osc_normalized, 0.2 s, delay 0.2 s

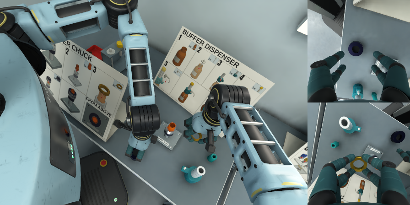R 473 -103 174, 0 -1 -100, -83 56 -1, 14, tips 19 -15 129, 19 15 129, -19 15 129, -19 -15 129. L 301 -37 94, 0 1 -100, 74 67 1, 65, tips 19 40 131, 19 -40 131, -19 -40 131, -19 40 131. Base. Camera 196 -196 695, 32 42 -85, 89 -44 12

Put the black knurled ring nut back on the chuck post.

[-0.044, 0.117, -0.071, 0.000, 0.000, 0.000, 1.00, 0.000, 0.000, 0.000, 0.000, 0.000, 0.000, 0.000, 0.000, -0.006, 0.000, 0.000, -0.006, -0.003, 0.001, -0.016, 0.000, 0.000, 0.000, -0.16, 0.000, 0.000, 0.000, 0.000, 0.000, 0.000, 0.000, 0.000, 0.000, 0.000, 0.000, 0.000, 0.000, 0.000, 0.000]
